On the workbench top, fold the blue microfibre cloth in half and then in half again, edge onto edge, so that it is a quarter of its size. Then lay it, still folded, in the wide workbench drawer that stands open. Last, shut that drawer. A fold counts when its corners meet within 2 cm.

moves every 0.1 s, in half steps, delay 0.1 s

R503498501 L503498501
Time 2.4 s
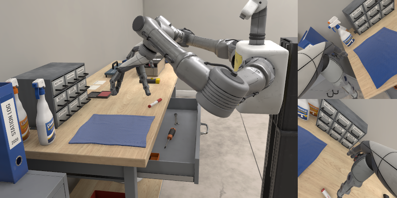C519 R485578615500600500402500518104t509490633i525612635m507613635r489613631e549551688 L480577499500600500598500482104t509510633i525388635m506387635r489387631e542555421

R503496501 L503496501
R503488501e499492498 L503488501e494494502
R503478501e500482500 L503478501e496482501
R503468503e498472501 L504468500e496472501
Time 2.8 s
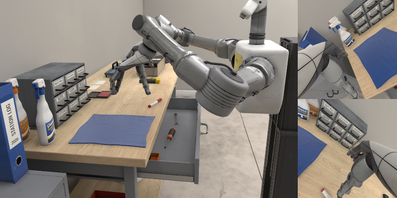C519 R485575615500600500402500518104t509490633i525612635m507613635r489613631e549549687 L480575499500600500598500482104t509510633i525388635m506387635r489387631e542553421

R505460502e498464501 L504458500e494464502
R504452500e497456499 L503450503e494456502
R503446501e497452497 L503444501e493454505
R503444501e499452498 L503444501e493454505
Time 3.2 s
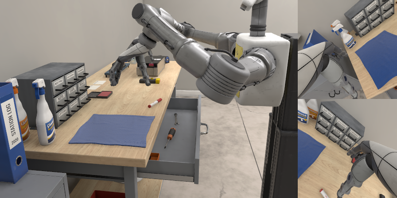C519 R485566615500600500402500518104t509490633i525612635m507613635r489613631e549539687 L480565499500600500598500482104t509510633i525388635m506387635r489387631e542543421

R503452501e499458498 L503452501e493462505
R503460501e497466499 L503460501e495468504
R503462501e497468499 L503462501e494468502
R503458501e497462499 L503458501e494462502
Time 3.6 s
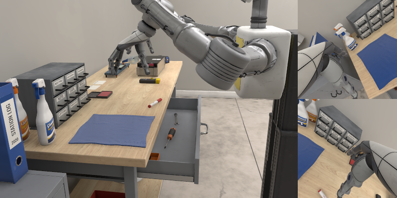C519 R485555615500600500402500518104t509490633i525612635m507613635r489613631e549531687 L480555499500600500598500482104t509510633i525388635m506387635r489387631e542535421

R503454501e500458500 L503454503e494458502
R503460503e500462500 L505460502e496462501
R503460503e497464499 L504460500e496464501
R503456501e497460499 L503454501e494460502
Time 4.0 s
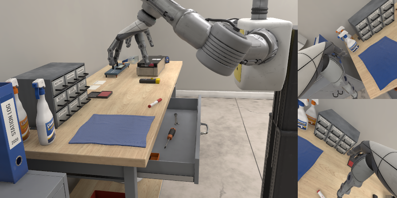C519 R485548615500600500402500518104t509490633i525612635m507613635r489613631e549522687 L480547499500600500598500482104t509510633i525388635m506387635r489387631e542526421

R504452500e497456499 L503452501e495456504
R504454500e499456498 L503452501e494456502
R503454501e499458498 L503454501e493460503
R503456501e497460499 L503454501e494462502
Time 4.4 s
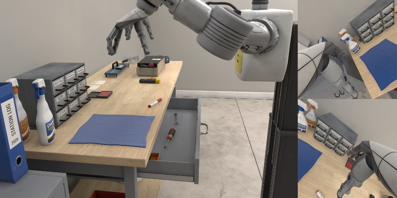C519 R485538615500600500402500518104t509490633i525612635m507613635r489613631e549512687 L480537499500600500598500482104t509510633i525388635m506387635r489387631e542517421

R503454501e497458499 L503454501e494460502
R503452503e500456500 L503452503e494456502
R503452503e499456498 L505452502e495456504
R505460502e497464499 L505460502e496464501
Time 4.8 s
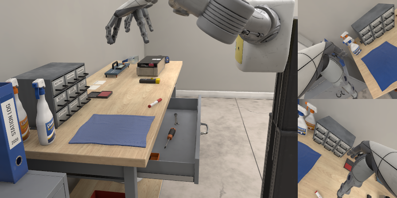C519 R485528615500600500402500518104t509490633i525612635m507613635r489613631e549503687 L480527499500600500598500482104t509510633i525388635m506387635r489387631e542507421

R504458500e497464499 L503458501e494464502
R503456501e497460499 L503456501e494462502
R503462501e498460501 L503460501e496460501
R503472501e498470501 L504470500e498468501
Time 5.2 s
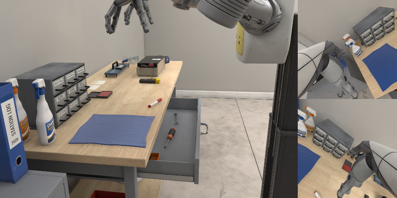C519 R485520614500600500402500518104t509490633i525612635m507613635r489613631e549494688 L480519499500600500598500482104t509510633i525388635m506387635r489387631e542498421

R503482503e498482501 L504480500e497482503
R503492503 Le496496501
hold
R503496501
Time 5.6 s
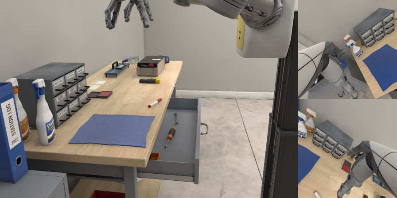C519 R485518615500600500402500518104t509490633i525612635m507613635r489613631e549492688 L480517499500600500598500482104t509510633i525388635m506387635r489387631e543495421

hold
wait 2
Lr500502500
Lr499521500
Li501500500r499555485
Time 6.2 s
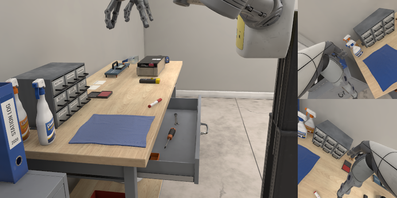C519 R485518615500600500402500518104t509490633i525612635m507613635r489613631e549491688 L480517499500600500598500482104t509510633i525388635m506387635r489388631e543495421

Lr500563458
Lr501546444
Lr502517456
hold
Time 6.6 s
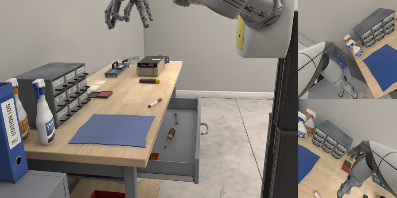C519 R485518615500600500402500518104t509490633i525612635m507613635r489613631e549491688 L480517499500600500598500482104t509510633i526388635m506387635r488456584e543495421

Lr501500493
hold
Rr500499500
Rr499479500
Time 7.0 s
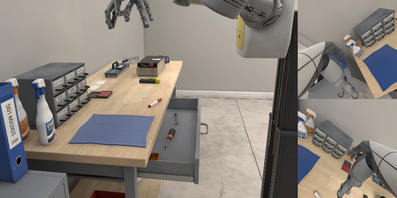C519 R485518615500600500402500518104t509490633i525612635m507613635r489612631e549491688 L480517499500600500598500482104t509510633i526388635m506387635r490457571e543495421

Ri501500500r499445485
Rr500436458
Rr501454444
Rr502483456
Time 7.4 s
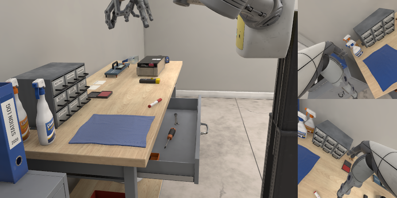C519 R485518615500600500402500518104t509490633i526612635m507613635r488546593e549491688 L480517499500600500598500482104t509510633i526388635m506387635r490457571e543495421

hold
Rr501500493
R503502501t501504501i500498501m500498500 L501500504t501496501i500502501m500502500
R498518494t501507501i500494501m500495500 L498518505t501493501i500506501m500505500
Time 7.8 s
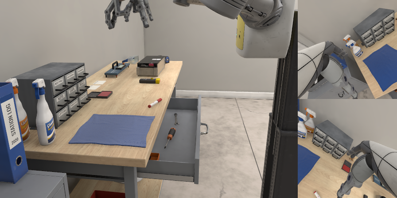C519 R485518615500600500402500518104t509491633i526612635m507612635r490543572e549492688 L480517499500600500598500482104t509509633i526388635m506388635r490457571e542495421

R493542488t502510500i500491500m500492500 L492540507t502490501i500509501m500508500
R486568480t502510500i500492499m500490500 L483568511t502490500i500509500m500510500
R479588474500498500500t502510500m500489500 L475588514500498500500t502491500i500503498m500511500
R475598469t502510500i500495499m500489500 L474598516t502491500m500511500
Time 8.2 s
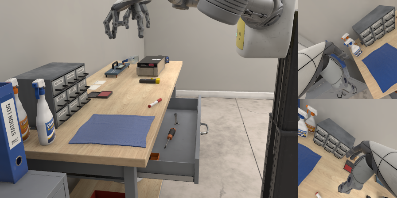C519 R482531610501600500402501518082t511503634i526601635m506601635r490543571e545500685 L476531501501600500598499482081t511497634i525401637m506399635r490457571e541502422

R477600468499498503500t502511500i500493500m500489500 L474598516501498502500t502490500i500502498m500511500
R480598469499498503500t502511500i500490500m500489500 L476598515t502490500i500506500m500511500
R482596470t502510500i500489500m500489500e481558473 L478598517501498502500t502490500i500510500m500511500
R481598471t501508500i500489500m500490500 L478598517t501491500i500511500m500510500
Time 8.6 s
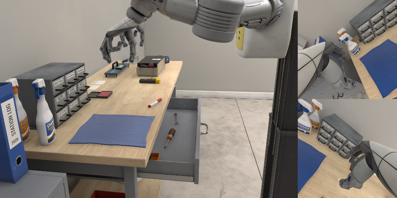C519 R476553603501600500401501517057t513516634i526591635m506587635r490543571e541513679 L470552504501600500599499483060t513485634i525406636m506413635r490457571e538513424

R478598470501498502500t500502500i500494500m500495500 L476598515499498503500t500498500i500511500m500505500
R478600470t500502500i500495500m500497500 L474598516t500498500i500506500m500503500
R478598470499498503500i500499500 L474598516501498502500t500498500i500505500
R478598470t501512498i499494499m500493498r500501498e491558465 L474598516501496502500t500498500i500501500m500502500
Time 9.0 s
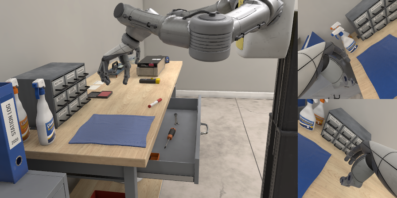C519 R471574597501600501401501515046t514520634i526583635m506582635r490543571e538527672 L464573507501600500599499484047t513481634i525416635m506419635r490457571e535524428

R478598470498498501500t500501500i500498500m500499500r499500500 L474598516t501488498i500507499m500507498r500499498
R478598470t500506499i500496500m500497499 L476598515t500499500i500502500m501500500r499500500
R478598470499498503500t499495501i501500501m500503501r500500501 L476598515e492566535
R478598470 L474598516501498502500r500500501e491566540
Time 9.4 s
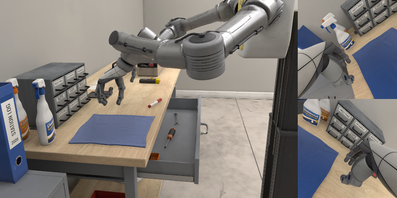C519 R466595590501600500401501514037t514525633i526580635m506578635r489543571e537538664 L458595510501600500599499486040t514477634i525420635m507420635r489457571e533537434

R479594472499498503500i500501500 L476596515m500499500e492562541
R483582477 L480582514499498503500
R487564481499498503500 L483564511499498503500
R491546486 L488546509
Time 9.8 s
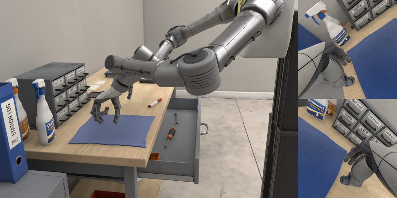C519 R462613584501600500401501513043t514521634i526580635m506580635r489544571e537548655 L453613512501600500599499487043t514479634i525419635m507419635r489456571e532547440

R495530491e496514478 L494530507
R499516496 L497514503
L501502502
hold
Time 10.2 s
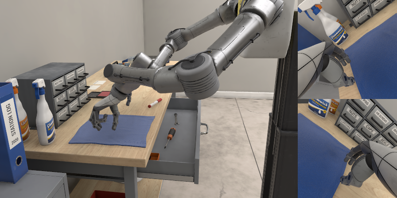C519 R461617582500600500401500513043t514521634i526580635m506581635r489544571e536550652 L452617513500600500599500487043t514479634i525419635m507419635r489456571e531550442

hold
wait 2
R503496503 L503496503
L503494503
R503496503
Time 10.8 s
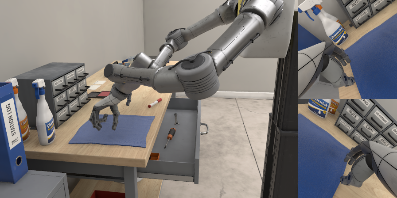C519 R461617583500600500401500513043t514521634i526580635m506581635r489544571e536550653 L452617513500600500599500487043t514479634i525419635m507419635r489456571e531550442

hold
hold
hold
R502516506 L503516503
R503536507 L501536504
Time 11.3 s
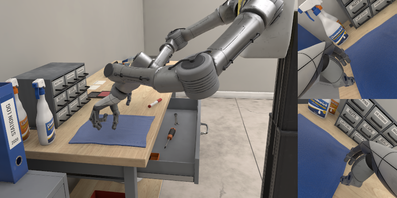C519 R461618583500600500401500513043t514521634i526580635m506581635r489544571e537550652 L452618513500600500599500487043t514479634i525419635m507419635r489456571e531550443

R501550508 L501550504
R501552508 L500552504
R503544507 L501544502
R503532503e503512486 L503532503
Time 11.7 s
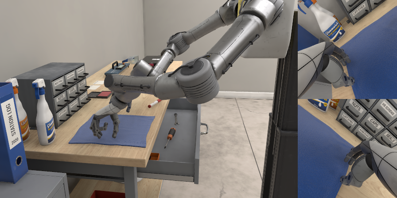C519 R460629584500600500401500513043t514521634i526580635m506581635r489544571e539556650 L451629514500600500599500487043t514479634i525419635m507419635r489456571e532555446

R503520501 L504520500
R503514501 L504514500
L503506501
R503502503
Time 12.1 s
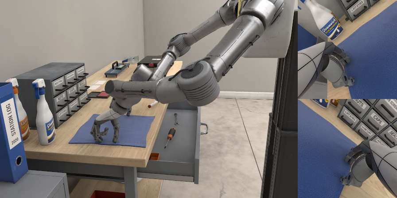C519 R460632584500600500401500513043t514521634i526580635m506580635r489544571e540557649 L451632514500600500599500487043t514479634i525419635m507419635r489456571e532556447

hold
Rm501500500 Li500501500m500500501
Rt500502500i500499500m501499500 Lt500498500i500502500m500501501
Rt501505500i500496500m500496500 Lt501495500i500505500m500504500
Lm500505500
Ri500496500m500496500 Lt501495500i500505500m500505500
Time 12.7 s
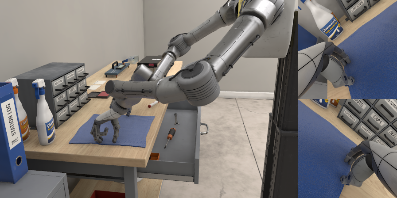C519 R460632584500600500401500513037t514524634i526578635m507578635r489544571e540557649 L451632514500600500599500487037t514476634i526422635m507423635r489456571e532556447

Rt501504500i500496500m500496500 Lt501495500i500505500m500505500
Ri500496500m500496500 Li500505500m500505500
Rt501504500i500496500m500496500 Lt501495500i500505500m500505500
Rt501504500i500495500m500496500 Lt501495500i500505500m500505500
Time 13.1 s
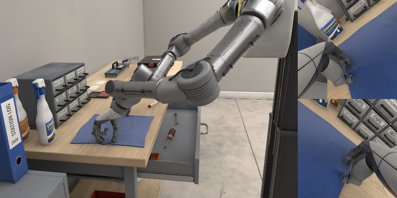C519 R460632584500600500401500513031t515527634i526574635m507574635r489544571e540557649 L451632514500600500599500487028t515472634i526427636m507428635r489456571e532556447

Rt501504500i500495500m500496500 Lt501495500i500505500m500505500
Rt501505500i500495500m500496500 Lt501495500i500506500m500505500
Ri500495500m500496501 Lt501495500i500506500m500505500
Rt501505500i500495500m500496501 Lt501495500i500506500m500505500
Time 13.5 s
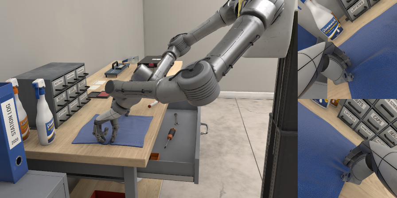C519 R460632584500600500401500513022t515531634i526569635m507569635r489544571e540557649 L451632514500600500599500487018t515468635i526433636m507434635r489456571e532556447

Rt501505500i500495500m500496500 Lt501494500i500506500m500505500
Rt501505500i500494500m500495500 Lt501494500i500506500m500505500
Rt501505500i500494500m500495500 Lt501494500i500507500m500505500
Rt501505500i500494500m500495500 Lt501493500i500507500m499506500
